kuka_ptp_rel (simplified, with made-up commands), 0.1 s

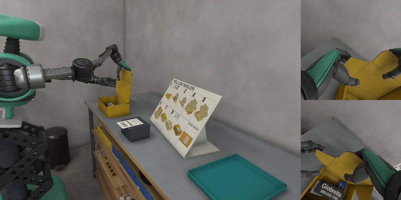R joints 104 0 -65 48 52 -87 43, 685 23 999, -11 0 -99, 99 -1 -11, 43, tips 16 17 125, 21 76 126, 4 75 126, -13 75 121, -27 80 109. L joints 63 57 -59 104 19 -21 132, 667 131 944, 44 -86 -26, -89 -45 -1, 78, tips 15 0 124, 21 -93 126, 4 -93 125, -13 -94 122, -28 -95 107. Torso joints 174. Base. Camera 162 -1105 1224, 54 79 -29, 83 -55 4

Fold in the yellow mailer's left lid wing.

R: GRIP(34.9)
R: SET_thumb({thumb_x 0.4, thumb_y 1.0, thumb_z 0.0})
R: SET_index({index_x 0.0, index_y -1.6, index_z 0.0})
R: SET_middle({middle_x 0.0, middle_y -1.6, middle_z 0.0})
R: SET_ring({ring_x 0.0, ring_y -1.5, ring_z 0.0})
R: SET_little({little_x 0.4, little_y -1.4, little_z 0.0})
L: GRIP(78.1)
